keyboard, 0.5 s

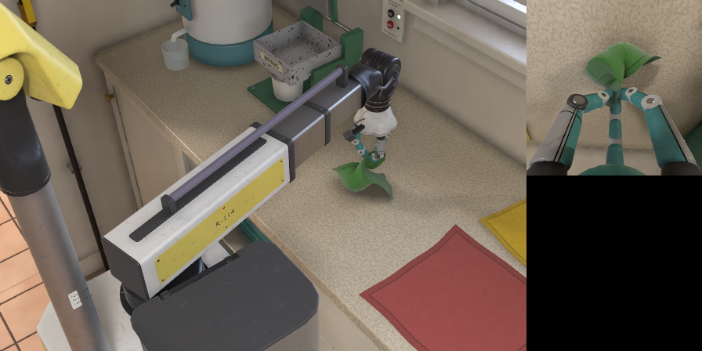R 188 1120 1278, -1 100 2, -24 -2 97, 5, tips 0 -8 146, 9 8 148, -9 8 147. Camera 2114, -4 67 74, 100 6 0

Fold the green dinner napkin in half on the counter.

> a42 r12 s6 i15 q5 j5 x5
